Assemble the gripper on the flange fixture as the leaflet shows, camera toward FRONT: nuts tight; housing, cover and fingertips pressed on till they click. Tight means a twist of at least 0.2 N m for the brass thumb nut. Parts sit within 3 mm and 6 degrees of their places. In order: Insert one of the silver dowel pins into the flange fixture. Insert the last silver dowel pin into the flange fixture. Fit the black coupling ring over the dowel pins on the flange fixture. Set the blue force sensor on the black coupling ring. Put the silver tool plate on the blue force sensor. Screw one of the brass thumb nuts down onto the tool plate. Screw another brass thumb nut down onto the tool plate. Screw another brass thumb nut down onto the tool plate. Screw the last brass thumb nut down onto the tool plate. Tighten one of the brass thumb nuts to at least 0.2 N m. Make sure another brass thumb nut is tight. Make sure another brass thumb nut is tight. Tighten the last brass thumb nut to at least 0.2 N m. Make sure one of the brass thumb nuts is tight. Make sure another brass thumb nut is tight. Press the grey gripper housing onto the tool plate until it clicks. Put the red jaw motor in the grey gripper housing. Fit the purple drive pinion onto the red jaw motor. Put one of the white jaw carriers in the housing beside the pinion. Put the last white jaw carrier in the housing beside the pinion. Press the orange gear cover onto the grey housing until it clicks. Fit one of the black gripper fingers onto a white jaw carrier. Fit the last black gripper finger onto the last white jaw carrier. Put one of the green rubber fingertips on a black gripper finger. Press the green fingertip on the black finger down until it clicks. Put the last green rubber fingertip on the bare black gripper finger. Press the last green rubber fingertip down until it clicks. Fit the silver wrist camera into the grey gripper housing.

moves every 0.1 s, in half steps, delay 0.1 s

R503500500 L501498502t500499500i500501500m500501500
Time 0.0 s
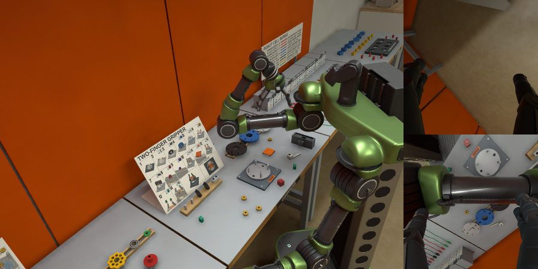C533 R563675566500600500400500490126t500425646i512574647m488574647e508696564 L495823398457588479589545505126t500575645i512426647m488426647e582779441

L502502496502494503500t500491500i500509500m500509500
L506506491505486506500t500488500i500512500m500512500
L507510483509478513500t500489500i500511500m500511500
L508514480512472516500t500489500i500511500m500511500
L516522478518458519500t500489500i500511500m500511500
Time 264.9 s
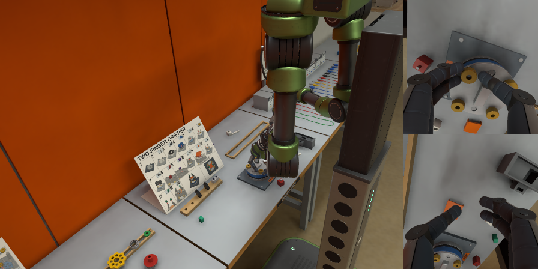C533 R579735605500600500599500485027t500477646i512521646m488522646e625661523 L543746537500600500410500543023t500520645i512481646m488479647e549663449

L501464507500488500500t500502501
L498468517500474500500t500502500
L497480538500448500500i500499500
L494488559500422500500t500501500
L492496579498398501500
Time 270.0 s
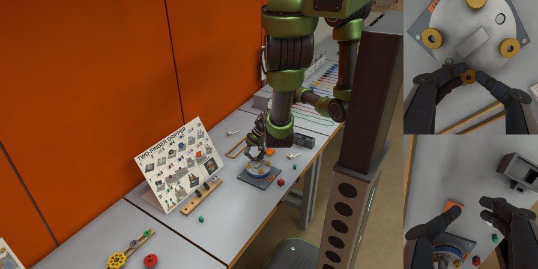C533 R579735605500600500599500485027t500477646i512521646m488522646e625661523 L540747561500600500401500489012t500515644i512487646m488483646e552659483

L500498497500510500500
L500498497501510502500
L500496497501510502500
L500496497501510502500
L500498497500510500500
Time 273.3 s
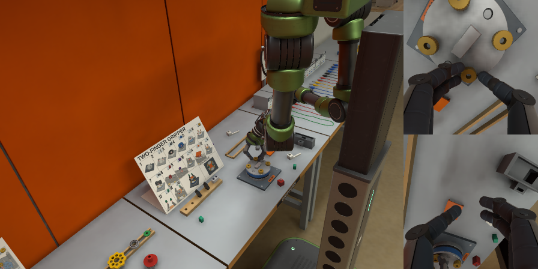C533 R579735605500600500599500485027t500477646i512521646m488522646e625661523 L540744561500600500400500506022t500519644i512482646m488479647e551660479

L514470486500472500500i500497500m500499500
L528480477500446500500t500502501
L539490469500422500500i500498500
L551496461500400500500t500501500
L554498456500392500500t500501500
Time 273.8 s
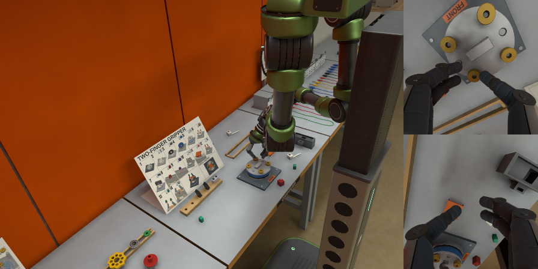C533 R579735605500600500599500485027t500477646i512521646m488522646e625661523 L546741557500600501405500469026t500522645i512479646m488478647e553660480

L550498457499396498500
L542500463499410498500
L531508472497432500500
L522520480497454500500
L513532487
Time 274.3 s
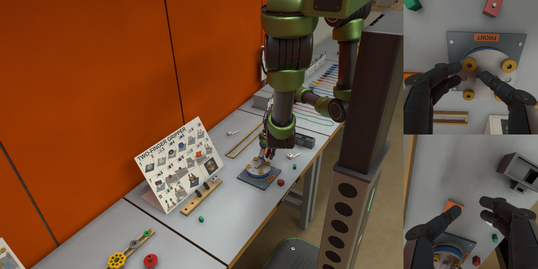C533 R579735605500600500599500485027t500477646i512521646m488522646e625661523 L554742551499600501438500422027t500523645i512478646m488478647e554659483

L505534493
L503526497
hold
hold
hold
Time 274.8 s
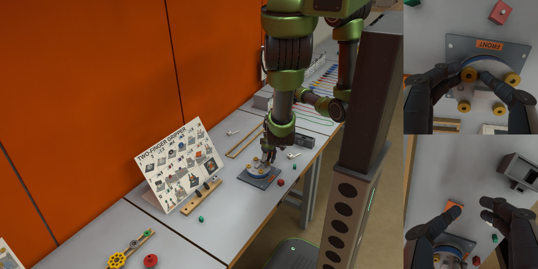C533 R579735605500600500599500485027t500477646i512521646m488522646e625661523 L555747550500600500441500419027t500523645i512478646m488478647e554658485

hold
Lt500496500i500504500m500505500
hold
Lt500496500m500505500
Lt500496500i500504500m500501500
Lt500496500i500504500
Lt500495500i500504500
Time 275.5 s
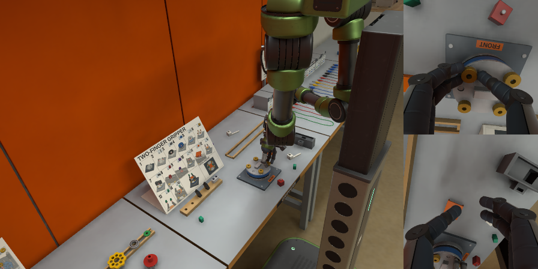C533 R579735605500600500599500485027t500477646i512521646m488522646e625661523 L555747550500600500441500419018t500517646i512483647m488481647e554658485

L499498496500506500500t500498499i500501500m500503499
L499500496500522500500t500487494i500510496m500513495
L499500498500540500500t500476487i500519492m500522491
L500500497500550500500t500471483i500525488m500527488
L499498498500552500500
L500496497500548500500
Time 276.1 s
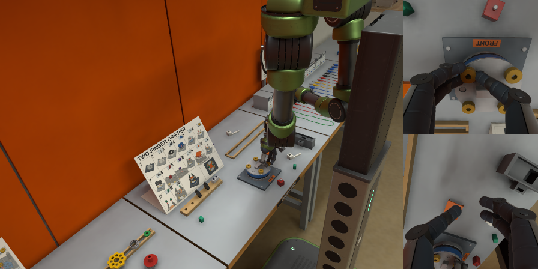C533 R579735605500600500599500485027t500477646i512521646m488522646e625661523 L554747550500600500426500432013t500514644i512485646m488483646e554659483

L500496497500542500500t500473485
L500498497501536502500
L500498497501530502500
L500496497501528502500
L500496497500524500500
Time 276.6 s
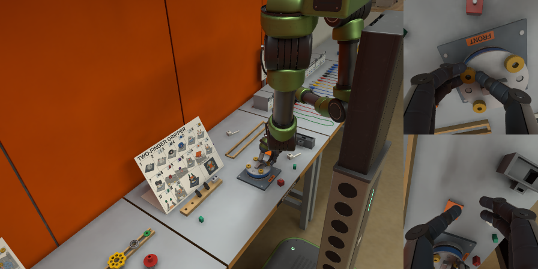C533 R579735605500600500599500485027t500477646i512521646m488522646e625661523 L554747550500600500411500454013t500514644i512485646m488483646e554660479

L500496497500520500500
L500498497500516500500
L500498497500512500500
L500496497500510500500
L500496497500510500500
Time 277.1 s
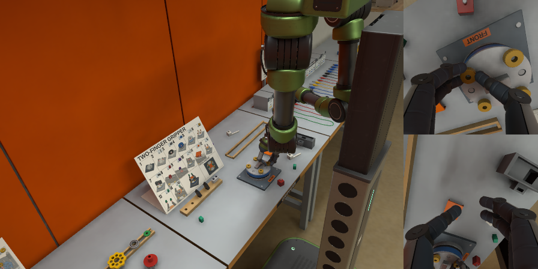C533 R579735605500600500599500485027t500477646i512521646m488522646e625661523 L554747550500600500407500464013t500514644i512486645m488483646e554660477

L500496497500510500500
L500498497501510502500
L500498497501510502500
L500496497500510500500
L500496497500510500500
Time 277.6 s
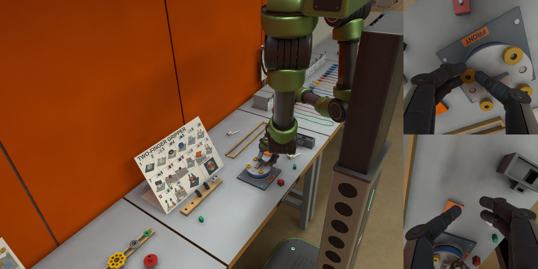C533 R579735605500600500599500485027t500477646i512521646m488522646e625661523 L554747550500600501405500470013t500514644i512486645m488483646e554660476

L500496497500510500500
L500498497500512500500
L500498497500512500500
L500496497500512500500
L500498497500500500500
